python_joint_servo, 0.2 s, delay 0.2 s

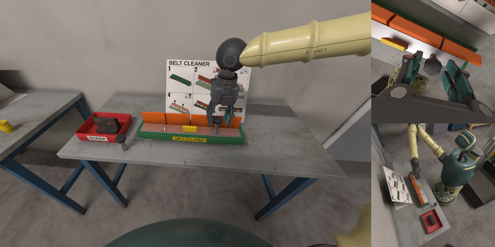R joints 147 47 50 128 122 75 67, 534 -178 940, 1 0 -100, -7 -100 0, 57. Torso joints 429. Camera 133 -9 1285, 74 -7 -66, -10 -99 0
arm.servo_j([2.559, 0.824, 0.877, 2.238, 2.134, 1.306, 1.176])
arm.gripper.move(0.057)
torso.move(0.429)

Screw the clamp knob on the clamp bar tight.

arm.servo_j([2.559, 0.819, 0.876, 2.239, 2.134, 1.308, 1.177])
arm.gripper.move(0.000)
